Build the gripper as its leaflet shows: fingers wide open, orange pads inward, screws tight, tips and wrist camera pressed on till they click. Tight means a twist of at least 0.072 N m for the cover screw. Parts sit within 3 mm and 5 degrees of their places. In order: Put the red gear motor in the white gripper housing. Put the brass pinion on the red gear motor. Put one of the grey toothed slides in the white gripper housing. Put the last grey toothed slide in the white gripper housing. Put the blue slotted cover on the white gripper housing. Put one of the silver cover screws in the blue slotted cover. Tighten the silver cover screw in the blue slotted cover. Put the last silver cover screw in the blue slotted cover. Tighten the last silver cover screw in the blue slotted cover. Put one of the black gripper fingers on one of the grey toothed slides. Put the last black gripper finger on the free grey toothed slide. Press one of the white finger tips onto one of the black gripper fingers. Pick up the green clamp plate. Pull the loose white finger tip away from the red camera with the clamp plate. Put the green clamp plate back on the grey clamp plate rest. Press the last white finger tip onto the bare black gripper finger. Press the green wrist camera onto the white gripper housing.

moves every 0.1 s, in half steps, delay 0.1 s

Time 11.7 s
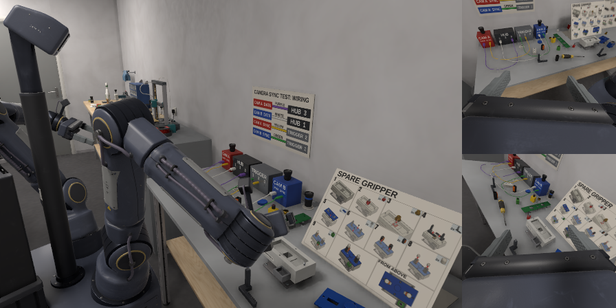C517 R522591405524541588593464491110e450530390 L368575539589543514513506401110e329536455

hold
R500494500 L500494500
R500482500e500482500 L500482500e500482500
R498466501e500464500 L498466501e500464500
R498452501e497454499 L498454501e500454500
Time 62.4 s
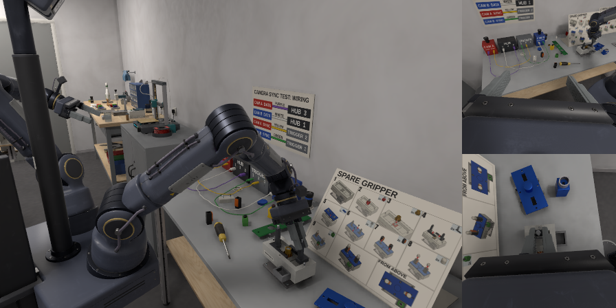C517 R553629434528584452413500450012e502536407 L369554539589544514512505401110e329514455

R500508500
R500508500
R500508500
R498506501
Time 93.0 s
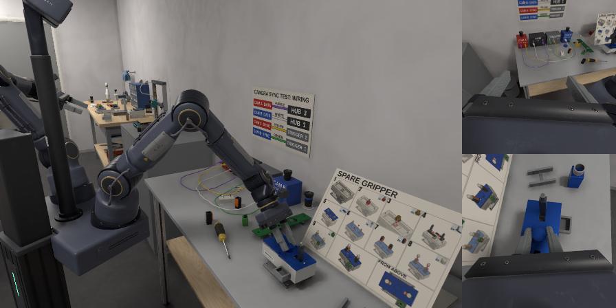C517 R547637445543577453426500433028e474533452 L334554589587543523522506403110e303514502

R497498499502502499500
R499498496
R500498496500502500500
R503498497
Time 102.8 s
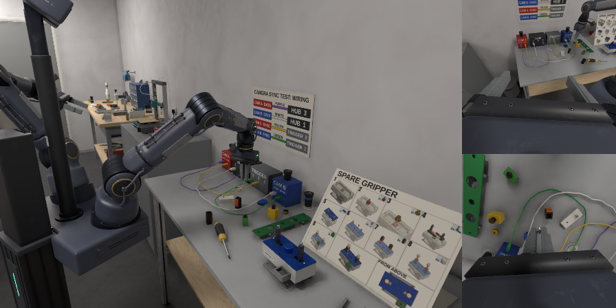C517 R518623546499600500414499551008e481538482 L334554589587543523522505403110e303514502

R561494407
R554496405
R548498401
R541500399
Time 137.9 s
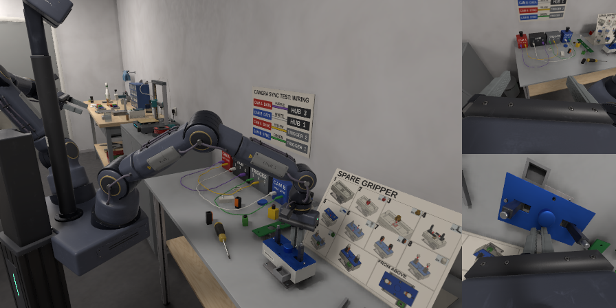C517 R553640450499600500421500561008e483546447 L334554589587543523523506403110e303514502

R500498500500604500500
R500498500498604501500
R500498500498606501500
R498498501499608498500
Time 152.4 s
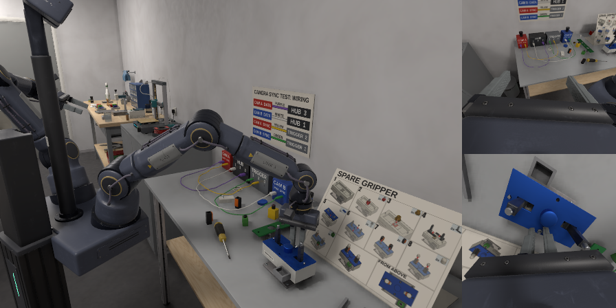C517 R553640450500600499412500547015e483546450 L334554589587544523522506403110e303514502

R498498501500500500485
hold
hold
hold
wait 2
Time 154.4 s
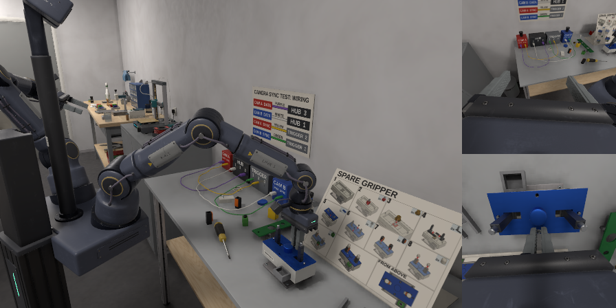C517 R553640450499600500455500589008e484545453 L334554589587544523523506403110e303514502

R498498501497604499500
R498498501499604498500
R498498501499606498500
R499498503500606500500
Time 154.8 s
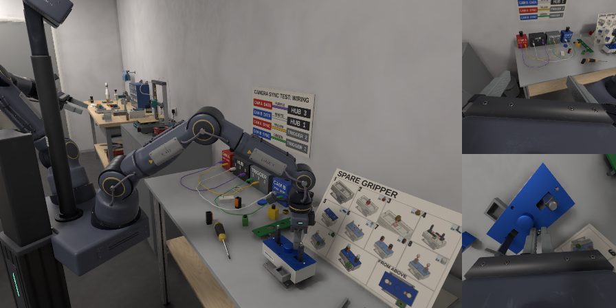C517 R553640450500600499529501596008e484544457 L334554589587544523523506403110e303514502

R499498503500602500500
R499498503499602498500
R499498503499602498500
R499498503501604497500
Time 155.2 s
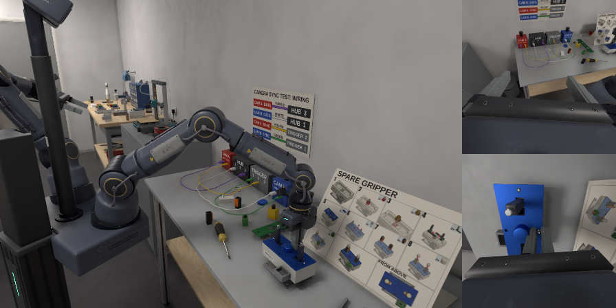C517 R553640450499600499586501551008e485544462 L334554589587543523523506403110e303514502

R499498503501604497500e502500512
R501498502500602500500
R500498500500604500500
R500498500499606498500
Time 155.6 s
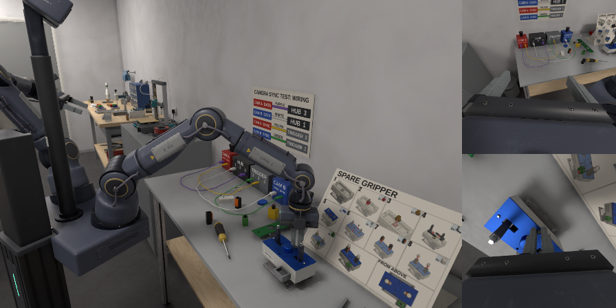C517 R553640450499600500598501478008e486544465 L334554589587543523523506403110e303515502

R500498500499604498500
R498498501499604498500
R497498499498604501500
R497498499500598500500
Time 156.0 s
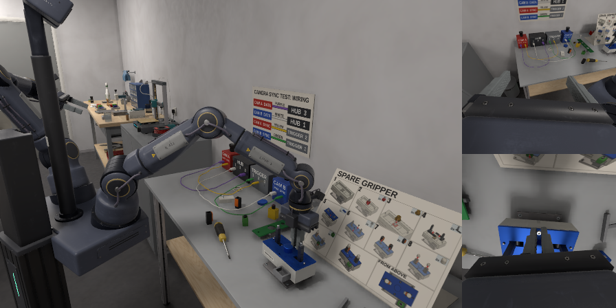C517 R553640450500600500556500417008e486545470 L335554589587544523523506403110e303515502

R498498501500562500500
R498498501499524498500
hold
R496498501500500500500
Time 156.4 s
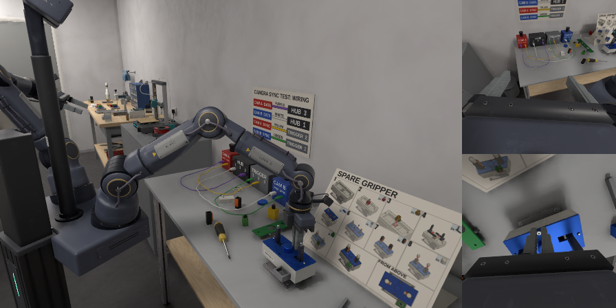C517 R553640450500600500522500402008e487546473 L334554589587544523523506403110e303515502

R496498501500500500514
R496498501500500500507
hold
hold
hold
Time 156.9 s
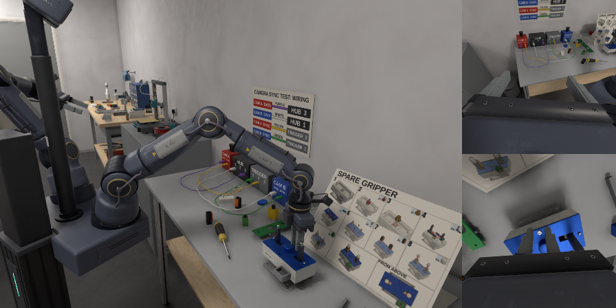C517 R553640451500600499522499402022e486546473 L334554589587544523523505403110e303515502

hold
R499496498500496500500
R497478499500484500500
R498462501500466500500
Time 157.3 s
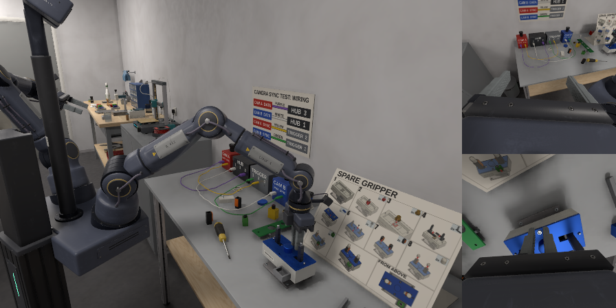C517 R553639450500600499523500403015e487546473 L334554589587544523523506403110e303515502

R498468501500434500500
R498486501501404502500
R497498499501390502500
R499500498500386500500
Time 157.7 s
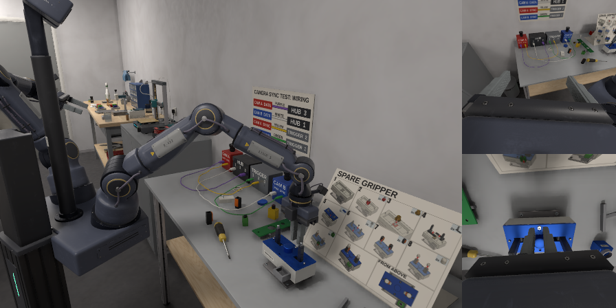C517 R553634451499600499562500422015e485543470 L334554589587543523523505403110e303515502

R497498499500386500500
R498498501501388502500
R498498501501386502500
R498498501502386499500
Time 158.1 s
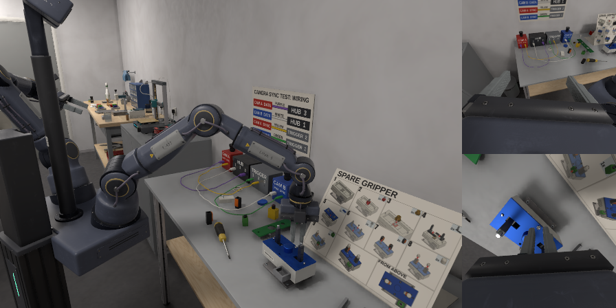C517 R553634450499600499600501493015e484542466 L334554589587543523522505403110e303515502

R497498499502386499500
R497498499501384502500
R498498501501386502500
R498498501500386500500
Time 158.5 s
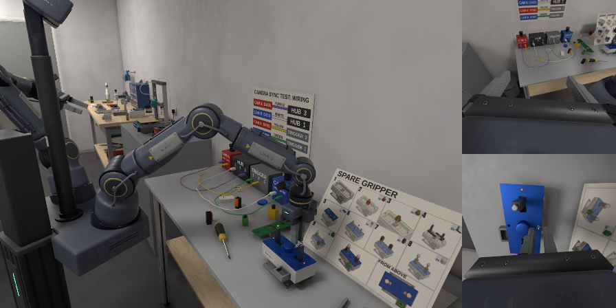C517 R553634450499600499573501569015e483542461 L334554589587543523522506403110e303515502

R498498501500388500500e494500472
R498498501500388500500
R497498499501386502500
R497498499501386502500
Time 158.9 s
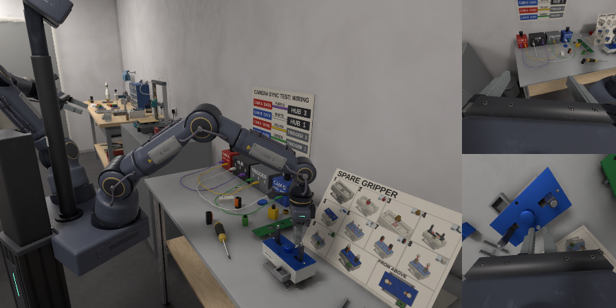C517 R553634450500600499499501600015e483542456 L334554589587544523522505403110e303515502

R498498501500388500500
R498502501502392499500
R498518501502418499500
R497534499500448500500
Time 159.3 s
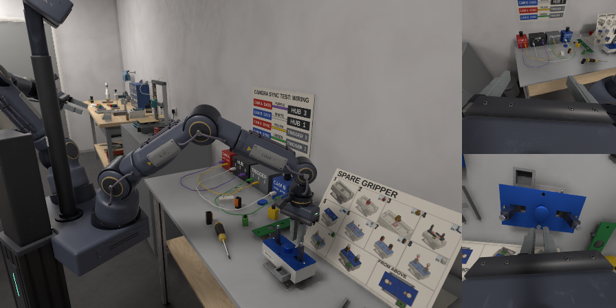C517 R553634450500600499426500567015e482543452 L334554589587544523522505403110e303515502

R498528501500474500500
hold
hold
hold
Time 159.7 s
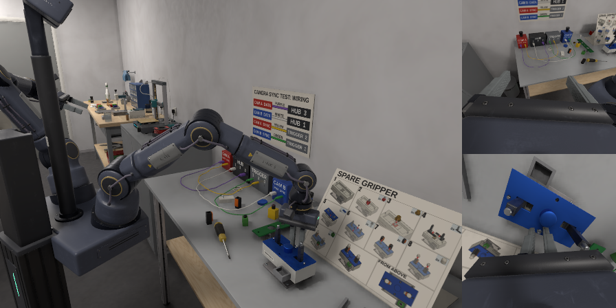C517 R553640450500600500412500547015e483545451 L334554589587544523522506403110e303515502

R497498499500500500485
hold
hold
R498498501
hold
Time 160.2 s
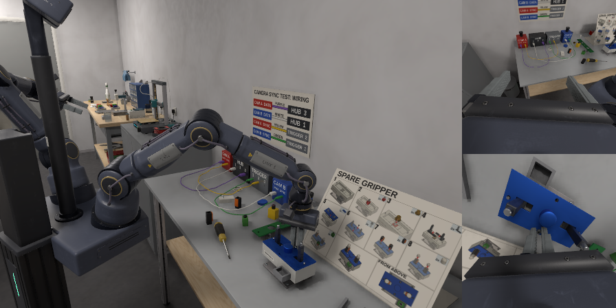C517 R553640450499600500412499547008e483545450 L334554589587544523523506403110e303515502

hold
R498498501500522500500
R500498500499560498500
R498498501497588499500
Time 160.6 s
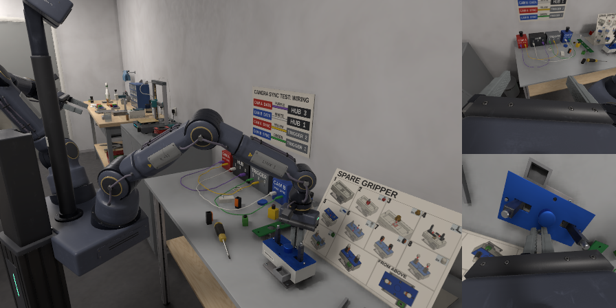C517 R553640450499600500417499556008e483545451 L334554589587544523523506403110e303515502

R498498501498598501500
R498498501500576500500
R498498501500540500500
hold
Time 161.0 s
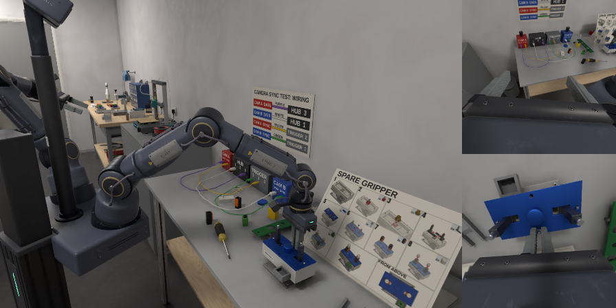C517 R553640450500600499463501593008e484544455 L335554589587544523523506403110e303515502

hold
R498498501500498500514
R498498501500498500507
hold
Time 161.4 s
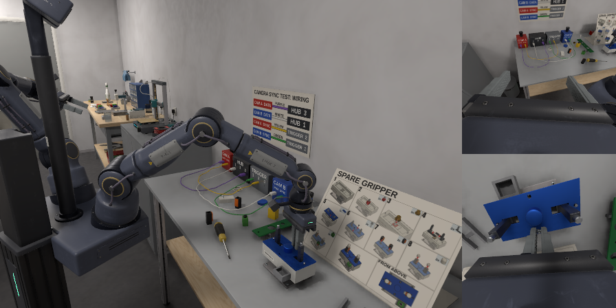C517 R553640450499600499465501593008e484545455 L334554589587544523523506403110e303515502

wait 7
R497498499
hold
hold
hold
R498498501500474500500
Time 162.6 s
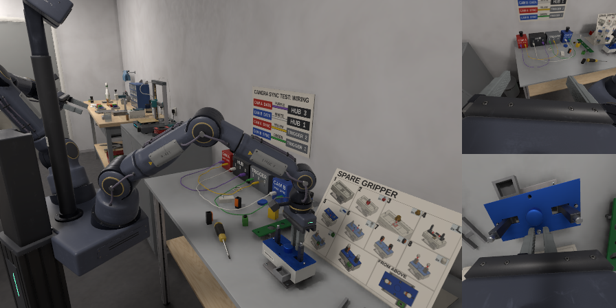C517 R553640450499600499464500593015e484545455 L334554589587544523523506403110e303515502

R498498501502446499500
R497498499502432499500
R497498499500436500500
R498498501500460500500
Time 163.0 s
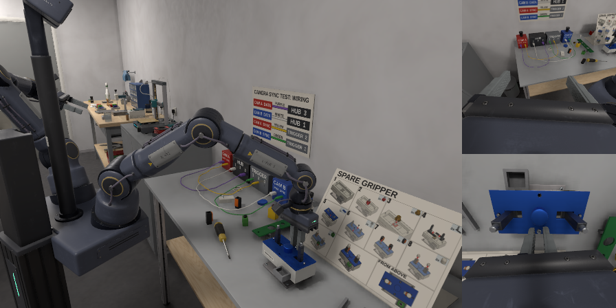C517 R553640450500600500437500577015e484545453 L334554589587544523522506403110e303515502

hold
hold
R498498501500502500485
hold
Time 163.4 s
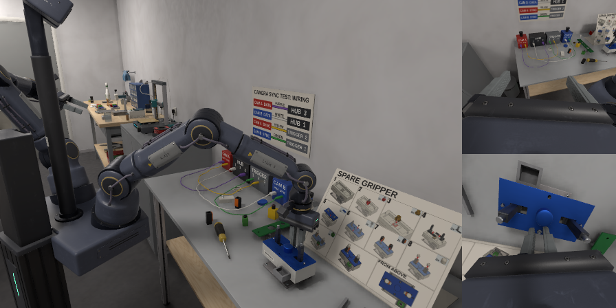C517 R553640450499600500424500565015e484545452 L334554589587544523523506403110e303515502

hold
hold
hold
hold
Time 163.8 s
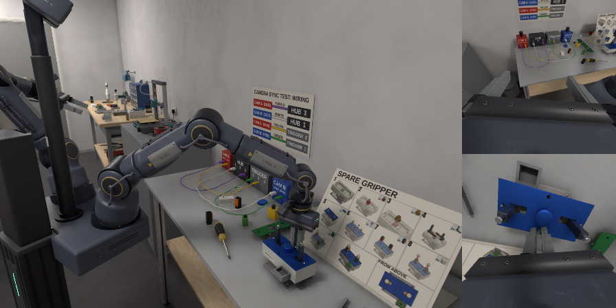C517 R553640450499600500424500566008e484545452 L334554589587544523523506403110e303515502

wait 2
R497498499499504498500
R497498499499508498500
R497498499500514500500
R497498499500516500500
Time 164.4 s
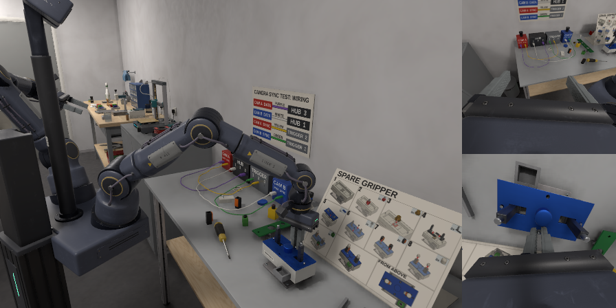C517 R553640450500600500427500568008e483544452 L334554589587544523523506403110e303515502

R497498499500514500500
R498498501498512501500
R498498501498510501500
R498498501500508500500
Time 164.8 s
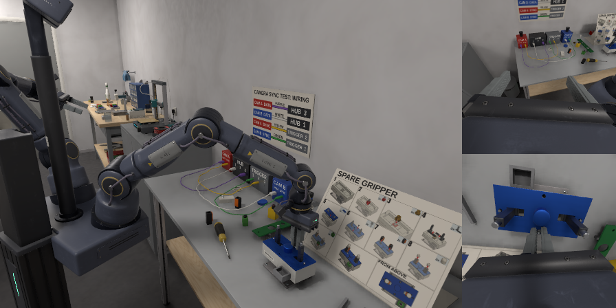C517 R553640450499600499434500575008e484545453 L334554589587544523523506403110e303515502

R498498501502508499500
R498498501500508500500
R497498499500508500500
R497498499500510500500
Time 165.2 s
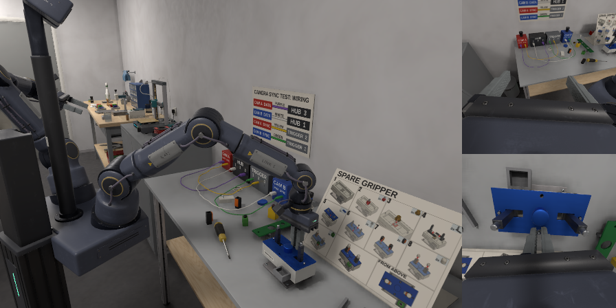C517 R553640450499600499438500578008e484545453 L334554589587544523522506403110e303515502

R498498501500510500500
R498498501500510500500
R498498501500510500500
R498498501500512500500
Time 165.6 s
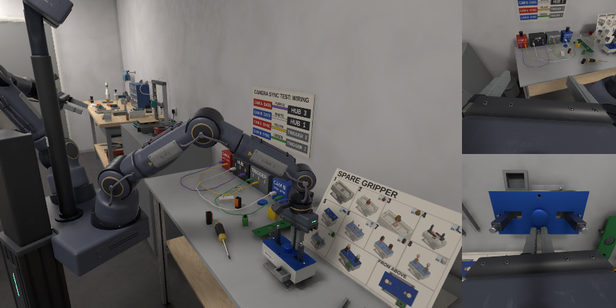C517 R553640450499600500444500583008e484545454 L334554589587544523523506403110e303515502

R498498501500518500500
R498498501500524500500
R498498501499528498500
R498498501500496500500
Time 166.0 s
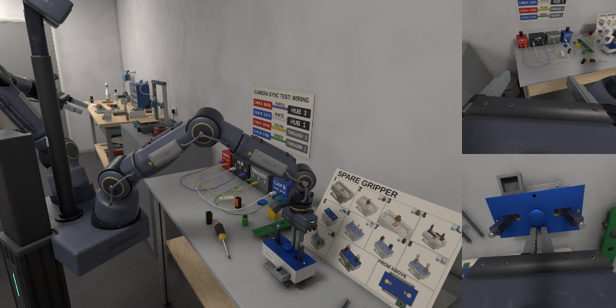C517 R553640450499600500456500590008e484545454 L334554589587544523523506403110e303515502

hold
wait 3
R498498501500500500514
R498498501500500500507
hold
